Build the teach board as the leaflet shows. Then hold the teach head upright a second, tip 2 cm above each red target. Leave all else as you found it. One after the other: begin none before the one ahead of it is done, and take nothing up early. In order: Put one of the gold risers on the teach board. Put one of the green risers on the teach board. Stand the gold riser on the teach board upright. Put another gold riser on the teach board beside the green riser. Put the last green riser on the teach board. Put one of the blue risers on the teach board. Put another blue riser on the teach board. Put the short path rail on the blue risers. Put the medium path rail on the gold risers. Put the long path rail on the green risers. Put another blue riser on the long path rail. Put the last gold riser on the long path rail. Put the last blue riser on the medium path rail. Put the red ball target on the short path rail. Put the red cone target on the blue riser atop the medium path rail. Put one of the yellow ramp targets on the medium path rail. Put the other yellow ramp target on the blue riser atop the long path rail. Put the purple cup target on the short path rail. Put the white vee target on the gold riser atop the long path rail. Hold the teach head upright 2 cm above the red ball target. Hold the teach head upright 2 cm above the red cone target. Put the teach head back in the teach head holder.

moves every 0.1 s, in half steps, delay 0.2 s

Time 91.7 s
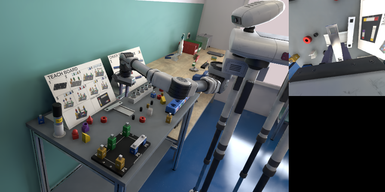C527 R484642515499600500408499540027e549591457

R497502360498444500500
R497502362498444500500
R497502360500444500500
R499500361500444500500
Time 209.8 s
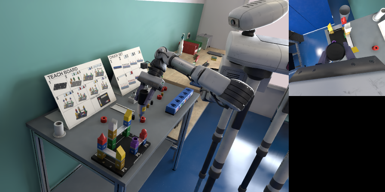C527 R510609442466582453418500558042e585566401

R508504500
hold
hold
hold
hold
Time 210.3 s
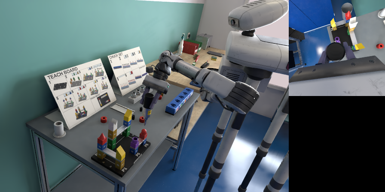C527 R515612442468582452417500556042e589568399

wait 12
R471476482
R440454463
R412446444
R397450435500500502500
R390452430e451504508
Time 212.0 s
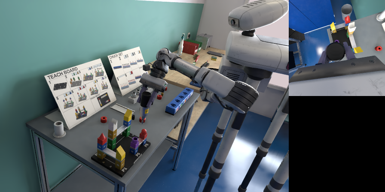C527 R509608438468582453417500556042e588567400

R388454429e441512508
R388462429e436512511
R392472432e434518513
R419502448500500502500
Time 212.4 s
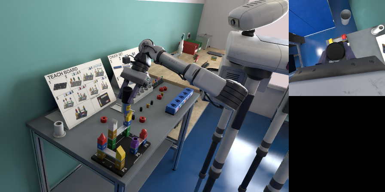C527 R491600426468582453417500556042e578567401

R449532469
R476530487
R493512496
hold
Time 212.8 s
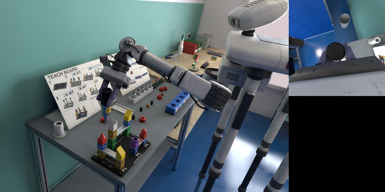C527 R471599413468582452417500556042e568571403

hold
hold
hold
hold
hold
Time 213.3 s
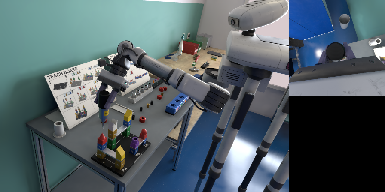C527 R470600413468582452417500556042e568572403

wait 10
R465506519500506500500
R428514540500512500500
R397522560500516500500
R383524567500520500500
R378524572500520500500e399522560
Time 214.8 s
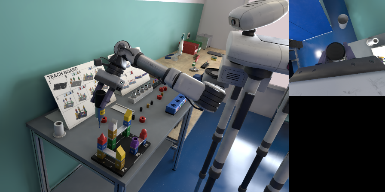C527 R464602416466582454419500559042e562573405

R376524572500520502500
R376526572500522502500
R376526572500522502500
R379532570500520502500
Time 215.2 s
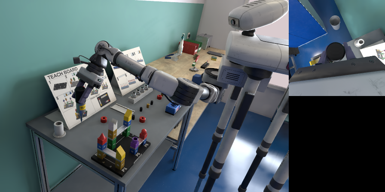C527 R439607430461582459428500569042e542576417

R386538566500520502500
R416550550500516502500
R451554530
R479538512500504502500
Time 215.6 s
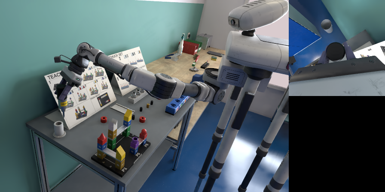C527 R418613442456582464437500577042e525581435

R493514505
R500500500
hold
hold
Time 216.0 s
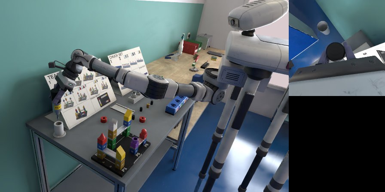C527 R408622447453582466442500581042e521586440

R500514498
R500532498
R500546498
R500546500
R502546502
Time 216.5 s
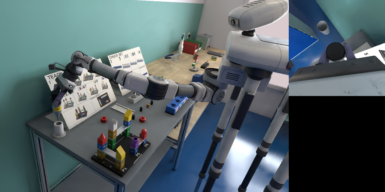C527 R408625447453582466442500581042e521587440

R502544502e499528494
R500538500
R500532500
R500522500
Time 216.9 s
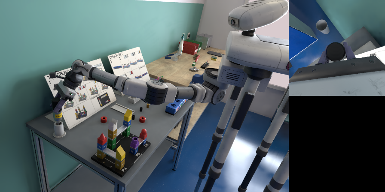C527 R408635447453582466442500581042e521592438

R502518500
R502510500
hold
hold
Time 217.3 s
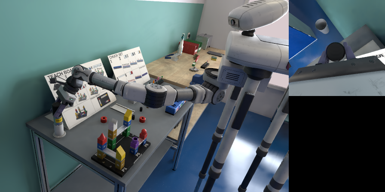C527 R408640447453582467442500581042e521595438

R500504500500500498526
hold
hold
hold
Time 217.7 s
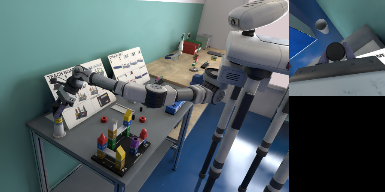C527 R408641447453582466442500581042e521595438

hold
hold
R502494500
R512468509
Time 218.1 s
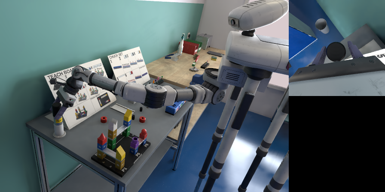C527 R408641447453582466442500581068e521595438

R527434518
R539404527
R543394530
R537408528
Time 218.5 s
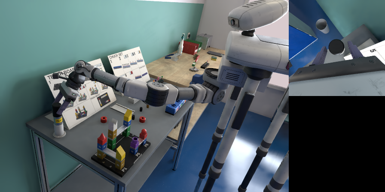C527 R412633450453582466442500581068e522592436

R528434520
R516464512
hold
hold
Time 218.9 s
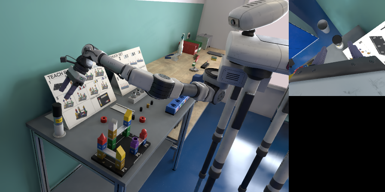C527 R419616455453582466442500581068e525582434

hold
hold
hold
hold
